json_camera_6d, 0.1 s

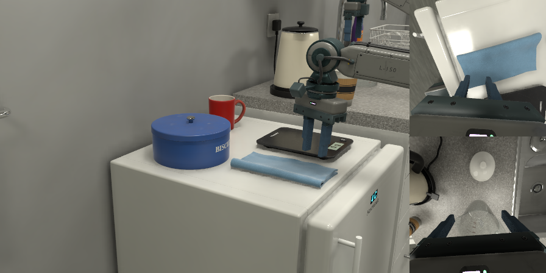R 540 -365 1716, 1 95 31, 58 -26 78, 110. L 248 26 1062, -4 95 31, -59 -28 76, 36. Camera 425, -1 -95 -31
{"right": {"position": [0.540, -0.365, 1.716], "rotation": [-0.817, -0.173, 0.550, 0.576, -0.259, 0.775], "gripper": 0.110}, "left": {"position": [0.248, 0.026, 1.062], "rotation": [-0.806, 0.151, -0.572, -0.590, -0.277, 0.759], "gripper": 0.036}}

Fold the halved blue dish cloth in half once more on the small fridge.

{"right": {"position": [0.540, -0.365, 1.716], "rotation": [-0.817, -0.174, 0.550, 0.577, -0.259, 0.775], "gripper": 0.110}, "left": {"position": [0.256, 0.030, 1.053], "rotation": [-0.686, 0.220, -0.694, -0.728, -0.223, 0.649], "gripper": 0.036}}
